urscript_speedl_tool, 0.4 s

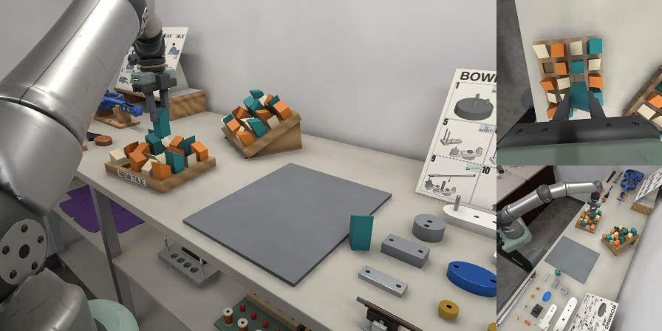R -251 252 919, 0 100 -1, 60 0 80, 31. Base. Camera 406, -2 41 91, 100 4 0

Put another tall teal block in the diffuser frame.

speedl(in_tool([0.001, 0.000, 0.036, 0.00, 0.00, 0.00]), a=5)
rq_move(206)
set_base([0.000, 0.000, 0.000])
